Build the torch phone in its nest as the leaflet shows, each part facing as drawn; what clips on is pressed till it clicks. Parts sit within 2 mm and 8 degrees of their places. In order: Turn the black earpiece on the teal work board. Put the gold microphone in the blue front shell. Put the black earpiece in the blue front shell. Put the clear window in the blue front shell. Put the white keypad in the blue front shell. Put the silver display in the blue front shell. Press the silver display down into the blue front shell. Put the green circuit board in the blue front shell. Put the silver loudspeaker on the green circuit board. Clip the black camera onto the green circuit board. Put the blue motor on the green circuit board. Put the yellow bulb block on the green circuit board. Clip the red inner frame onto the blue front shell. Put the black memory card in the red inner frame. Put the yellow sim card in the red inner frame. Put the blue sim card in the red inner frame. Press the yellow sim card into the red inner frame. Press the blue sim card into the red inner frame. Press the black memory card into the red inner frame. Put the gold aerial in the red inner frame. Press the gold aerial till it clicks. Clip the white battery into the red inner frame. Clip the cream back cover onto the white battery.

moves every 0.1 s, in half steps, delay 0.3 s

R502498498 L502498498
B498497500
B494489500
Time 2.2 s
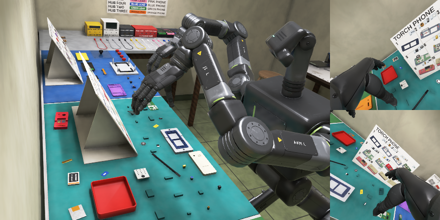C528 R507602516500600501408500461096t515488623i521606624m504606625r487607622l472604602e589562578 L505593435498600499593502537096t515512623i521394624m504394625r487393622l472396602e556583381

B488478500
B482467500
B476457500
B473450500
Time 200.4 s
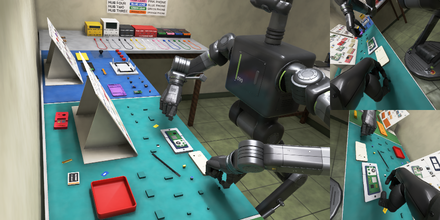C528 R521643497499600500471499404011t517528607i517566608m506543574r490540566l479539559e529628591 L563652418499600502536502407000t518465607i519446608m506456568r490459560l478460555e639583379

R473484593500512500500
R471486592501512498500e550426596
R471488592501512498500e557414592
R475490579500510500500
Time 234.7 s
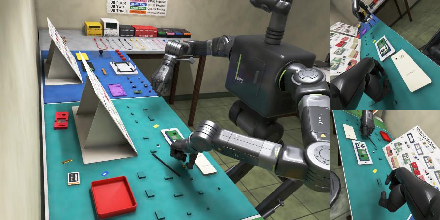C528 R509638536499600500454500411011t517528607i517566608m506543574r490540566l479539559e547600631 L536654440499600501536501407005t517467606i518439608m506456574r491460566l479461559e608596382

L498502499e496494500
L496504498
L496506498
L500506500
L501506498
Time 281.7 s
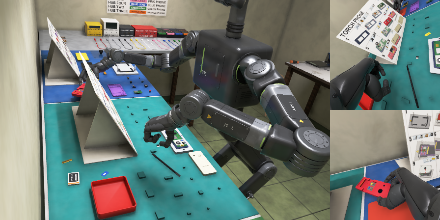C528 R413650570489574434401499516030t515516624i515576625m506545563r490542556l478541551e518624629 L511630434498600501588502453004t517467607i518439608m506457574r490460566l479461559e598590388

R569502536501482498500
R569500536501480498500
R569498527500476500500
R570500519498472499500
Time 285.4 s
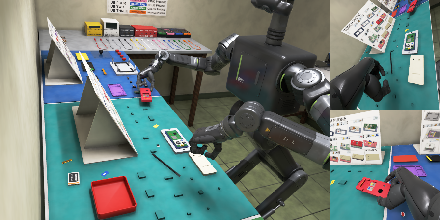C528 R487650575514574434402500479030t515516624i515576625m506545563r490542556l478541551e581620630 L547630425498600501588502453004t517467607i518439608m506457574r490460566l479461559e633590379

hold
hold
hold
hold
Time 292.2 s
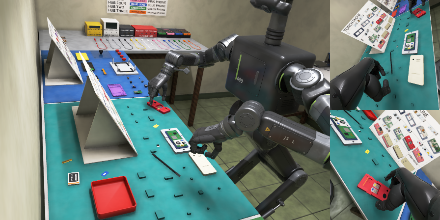C528 R504654554499600501430500429046t515505624i515588626m506543574r490540566l479539560e570612633 L547630425498600501588502453004t517467607i518439608m506457574r490460566l479461559e634590379

Rt500493500i504510500m499504523
Rt500487500i506514500m499527544
Rt500485499i506513499m500551545
Ri505508499m500558528
Rm502540508
Rm501519500
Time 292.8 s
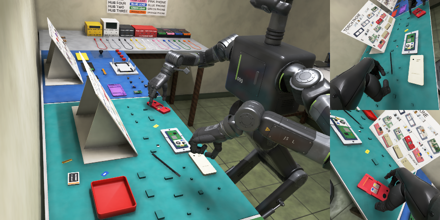C528 R504654554499600501430500429059t515498625i518598626m505547598r490540566l479539560e570612633 L547630425498600501588502453004t517467607i518439608m506457574r490460566l479461559e634590379

Ri501501500
Rm500502500
hold
R501500498t500508502i500497501m500496500
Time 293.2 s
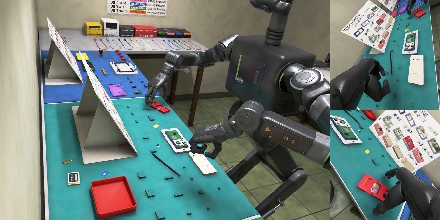C528 R504654554499600501430500429096t515488623i523605624m506605626r490540566l479539560e570612633 L547630425498600501588502453004t517467607i518439608m506457574r490460566l479461559e634590379

R501504498t500513502i500492501m500491500
R502508496t500515501i500488501m500488500
R502510494t500511500m500489500
R502510494t500508499i500496498m500489499
R502510496t500504500i500495499m500495500
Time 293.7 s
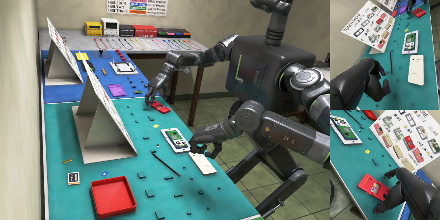C528 R504654554499600501430500429096t515491624i524603625m506605626r490540566l479539560e570613633 L547630425498600501588502453004t517467607i518439608m506457574r490460566l479461559e634590379

R501512498i500498500m500495500
R500514500i500496500m500497500
R500514500t500503500i500501500m500499500
R498510499t499499500m500499500
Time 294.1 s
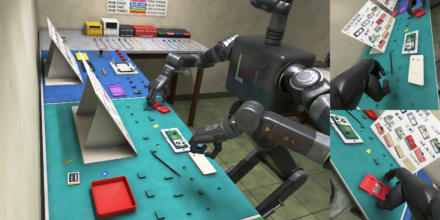C528 R505656553499600501430500429070t515506624i524592626m506590625r490540566l479539560e570613633 L547630425498600501588502453004t517467607i518439608m506457574r490460566l479461559e634590379

Ri500501500
Rt500506500i500496500m500495500r500500499l500500499
Rt501515499i500492500m500492499r500500497l500500497
R500500500t500499500i500501500m501500500r500500499l500500499
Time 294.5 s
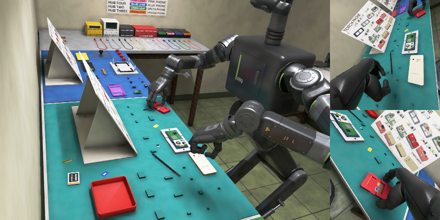C528 R505659553499600501430500429065t515508625i523589626m506587625r490540566l479539560e571614632 L547630425498600501588502453004t517467607i518439608m506457574r490460566l479461559e634590379

Rt500496500i500499500m500502500r500500501l500500501
Rt499491500i500502500m500505501
Rt500500499i500501499m500499500
Rt500504500i500496500m500495500r500500501
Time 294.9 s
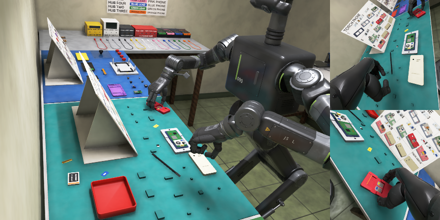C528 R505659553499600501430500429052t516516624i523584626m506582625r490540564l479539558e571614632 L547630425498600501588502453004t517467607i518439608m506457574r490460566l479461559e634590379

Rt500505500
Rt500505500i500495500m500495500
Rt500504500i500495500m500495500
Rt500504500i500495500m500495500
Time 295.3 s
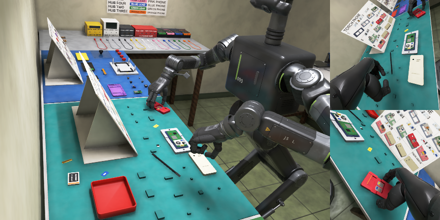C528 R505659553499600501430500429059t515510624i523586625m506584625r490540566l479539559e572615632 L547630425498600501588502453004t517467607i518439608m506457574r490460566l479461559e634590379

Rt500504500i500495500m500495500
Rt500499500i500495500m500501500
Rt500507499i500497499m500497499
Rt501518497i499493499m500492498r500500497l500500498
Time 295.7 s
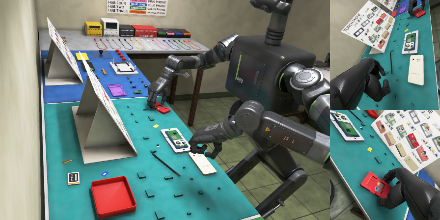C528 R505659553499600501430500429049t515515624i523579626m506579625r490540566l479539559e572615632 L547630425498600501588502453004t517467607i518439608m506457574r490460566l479461559e634590379

Rt502530493i499488498m500486496
Ri499487498l501500497
Rt502529493i499485497m499484496r500500497
Rl501501498
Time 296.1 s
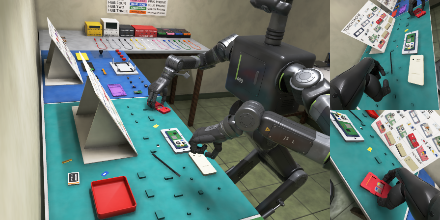C528 R505659553499600501430500429047t515516624i524578625m506578625r490540566l479539559e572615632 L547630425498600501588502453004t517467607i518439608m506457574r490460566l479461559e634590379

Rr500500497l500500498
Rm500485496r500500497l500500498
R498496499
R499492497500496500500t503529493r500501497l500501498
R498484495500492500500
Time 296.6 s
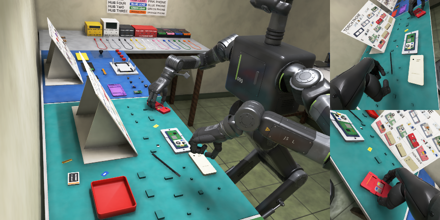C528 R505659553499600501430500429045t515517624i524577625m506577625r490540561l479540555e572615632 L547630425498600501588502453004t517467607i518439608m506457574r490460566l479461559e634590379

R499476493500488500500
R498474488500482500500r499501498l500501498
R498478480498472499500
R497484471498464499500
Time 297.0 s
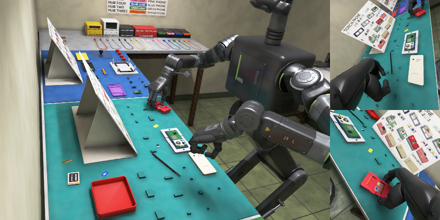C528 R505658552499600501432500427045t515517624i524577625m507577625r491541558l479540553e570613633 L547630425498600501588502453004t517467607i518439608m506457574r490460566l479461559e634590379

R497486466500460500500r500502499
R497488466500460500500
R498488469500460500500
R498486469498460499500
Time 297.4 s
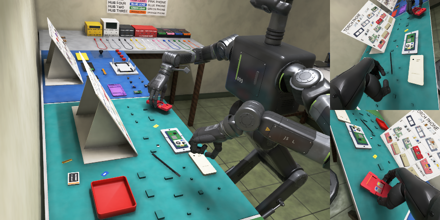C528 R505653547499600500449500414045t515517624i524577625m507577625r490541556l478541551e563608634 L547630425498600501588502453004t517467607i518439608m506457574r490460566l479461559e634590379

R499486467498462499500
R500488465500462500500
R504492460500460500500
R511494455498460499500
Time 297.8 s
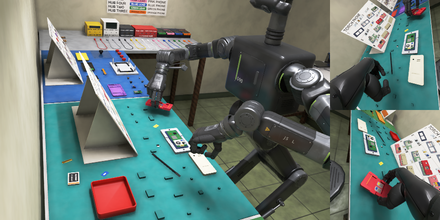C528 R506651540499600500475500403045t515517624i524577625m507577625r490543556l478541551e552603632 L547630425498600501588502453004t517467607i518439608m506457574r490460566l479461559e634590379

R512496451498460499500
R512496451500460500500
R512496451500460500500
R514496452500460500500
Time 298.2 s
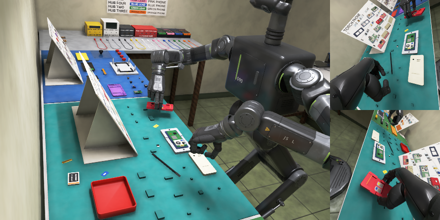C528 R507649532499600500502500400045t515517624i524577625m507577625r490543556l478541551e544609625 L547630425498600501588502453004t517467607i518439608m506457574r490460566l479461559e634590379

R514496452500460500500
R513496454500460500500
R512496453500460500500
R512496453500462500500
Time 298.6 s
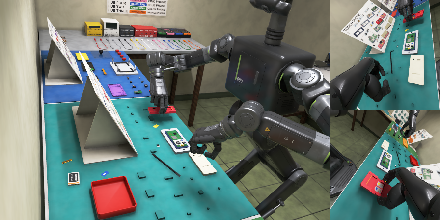C528 R511649522499600500530500405045t515517624i524577625m507577625r490543556l478541551e535617613 L547630425498600501588502453004t517467607i518439608m506457574r490460566l479461559e634590379

R512496453500460500500
R513496454500460500500
R513496454500460500500
R513498454500462500500
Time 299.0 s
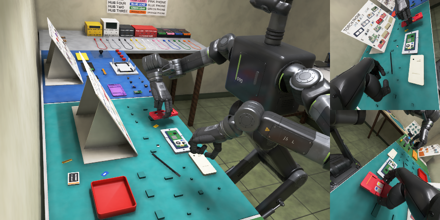C528 R514648513499600500555500416045t515517624i524577625m507577625r490543556l478541551e527621600 L547630425498600501588502453004t517467607i518439608m506457574r490460566l479461559e634590379

R514498458500462500500
R517498461500460500500
R517498466498460499500e476486449
R517500470498460499500e472476458
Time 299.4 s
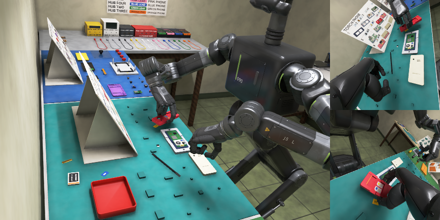C528 R517648503500600500576500435045t515517624i524577625m507577625r490543556l478541551e521622586 L547630425498600501588502453004t517467607i518439608m506457574r490460566l479461559e634590379

R517500475500462500500e473470462
R517502475500462500500e474470459
R518500473500460500500e476466455
R518500473500460500500e477468453
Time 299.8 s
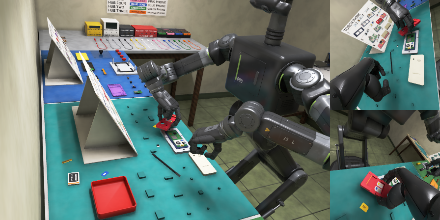C528 R521648497500600499591500458045t515517624i524577625m507577625r490543556l478541551e516620575 L547630425498600501588502453004t517467607i518439608m506457574r490460566l479461559e634590379

R518500473500460500500e479466452
R517502475500460500500e482466451
R517500475498462499500e484466450
R518502473498462499500e487466449
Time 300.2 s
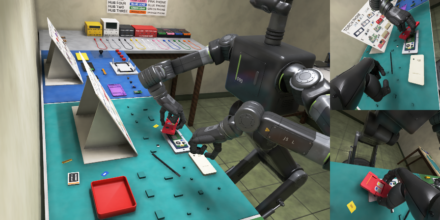C528 R525649492500600500599500485045t515517624i524577625m507577625r490543556l478541551e511613566 L547630425498600501588502453004t517467607i518439608m506457574r490460566l479461559e634590379

R518504473500460500500e491466444
R517506475500462500500e495466446
R516510478500468500500e496470455
R513514486499474502500e496474463
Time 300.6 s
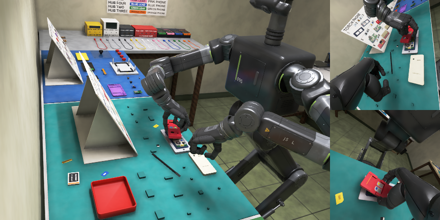C528 R528649487501600499600499509045t515517624i524577625m507577625r490543556l478541551e508606556 L547630425498600501588502453004t517467607i518439608m506457574r490460566l479461559e634590379

R511512489497478501500e499480471
R508508492498486499500e501484478
R503504497500494500500
R502500501500498500500
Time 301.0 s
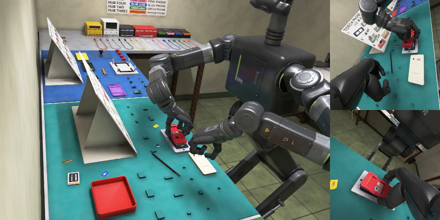C528 R531652483500600500594500534045t515517624i524577625m507577625r490543556l478541551e507600547 L547631425498600501588502453004t517467607i518439608m506457574r490460566l479461559e633590379

hold
hold
hold
hold
hold
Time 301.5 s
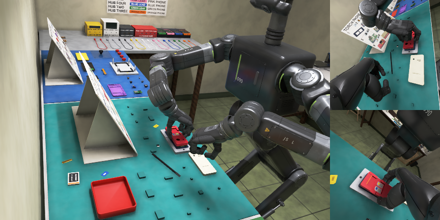C528 R531653482500600499592500538045t515517624i524577625m507577625r490543556l478541551e507598544 L547630425498600501588502453004t517467607i518439608m506457574r490460566l479461559e633590379

R502498505
R501498507
R502498505
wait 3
R502500501
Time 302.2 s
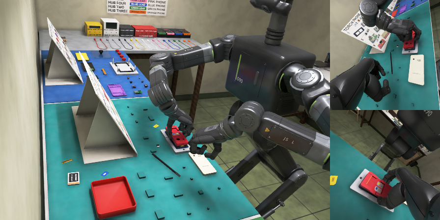C528 R532653482500600499592500538045t515517624i524577625m507577625r490543556l478541551e507598545 L547630425498600501588502453004t517467607i518439608m506457574r490460566l479461559e634590379

R504502502
R504504502
R503504503
R501504503
hold
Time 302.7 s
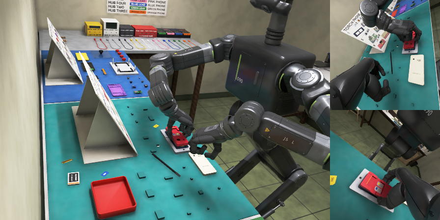C528 R532653482501600499592500538045t515517624i524577625m507577625r490543556l478541551e507599544 L547630425498600501588502453004t517467607i518439608m506457574r490460566l479461559e634590379

R501502503
hold
R501500503
hold
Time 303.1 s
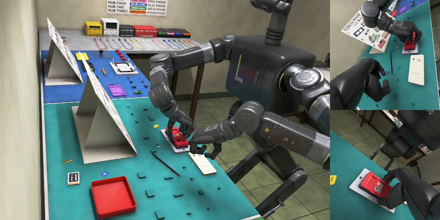C528 R532654482501600499592500538045t515517624i524577625m507577625r490543556l478541551e507599544 L547630425498600501588502453004t517467607i518439608m506457574r490460566l479461559e634590379

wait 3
R500500500
R500500500500498500500
hold
R501500503t502529492i499485498m499484496
hold
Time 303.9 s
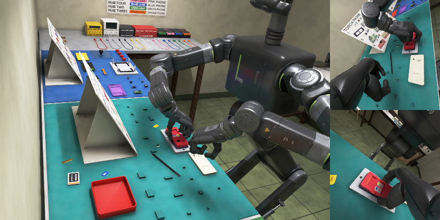C528 R532655482500600499592500538045t515517624i524577625m507577625r490543556l478541551e507599544 L547630425498600501588502453004t517467607i518439608m506457574r490460566l479461559e634590379

hold
R501500503
hold
R501502503
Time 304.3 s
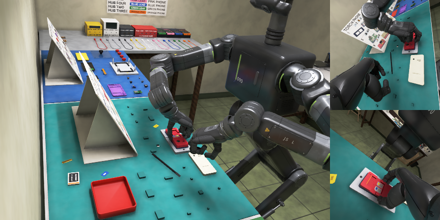C528 R532655482501600499592500539042t516518624i524575625m506575625r490543555l479541551e507600544 L547630425498600501588502453004t517467607i518439608m506457574r490460566l479461559e634590379

hold
R501502503
R501498503
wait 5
R499502502t502527493i499487498m500487496
R499506502t501526494i499488498
R501510503t501524494i499489498m499488496
R501512503
R499512502t501523495m499489497
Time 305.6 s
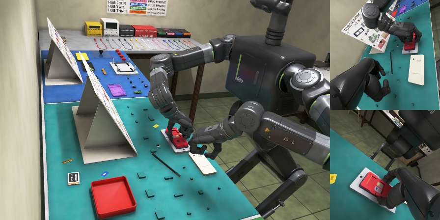C528 R532656482501600499592500539042t516518624i524575626m507575625r490543555l479541551e507600544 L547630425498600501588502453004t517467607i518439608m506457574r490460566l479461559e634590379

R499514502t501523495i499490498
Rt501522495
R499514502
R499516502
hold
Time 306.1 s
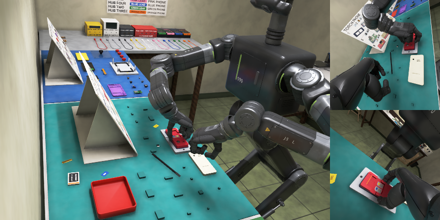C528 R532656482501600499592500539042t515518624i524575625m506574624r490543555l479541551e507600544 L547630425498600501588503453004t517467607i518439608m506457574r490460566l479461559e634590379

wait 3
Rt501522496
hold
hold
R499502502
R499504502t501517497i499493499m500493499
Rt500506500i500497500m500497500
R499504502t500499500i500501500m500500499
R499498502t500498500m500501500
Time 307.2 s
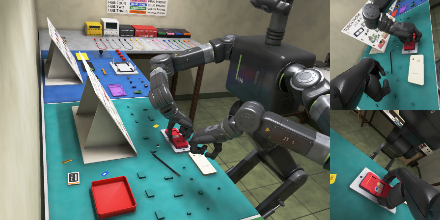C528 R532656482501600499592500539042t515517624i524575625m506574625r490543555l479541551e507600544 L547630425498600501588502453004t517467607i518439608m506457574r490460566l479461559e634590379

R499490502t500498500i500502500m500502500e494482499
R499478502t500498500i500502500m500502500e490466498
R499470502t500495500i500506500m500506500r500499501l500499501e492468499
R501476503t500493500i500508500m500508500r500499502l501498503e496482500
Rt500495500r500498506l500498505
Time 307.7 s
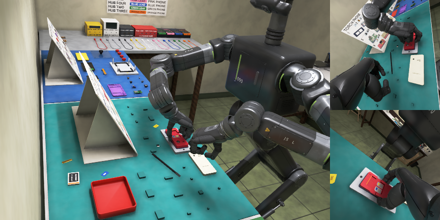C528 R532656482501600500592500539047t515515624i524577625m506576625r490543555l479541551e507599544 L547630425498600501588502453004t517467607i518439608m506457574r490460566l479461559e634590379

Rr500500507l500499506
Ri500501500r500498507l500499505
Rr500499505
R497498501500510500500l500500502
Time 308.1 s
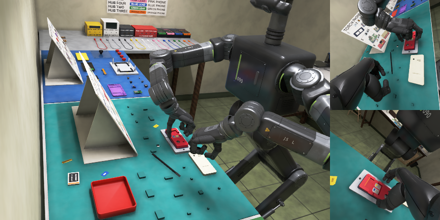C528 R532652482501600499592500539061t515509624i524584625m506584625r490542558l479540554e506595544 L547630425498600501588502453004t517467607i518439608m506457574r490460566l479461559e634590379

R492494499500524500500
R486490496500536500500
R485490496500540500500
R484490497499542502500
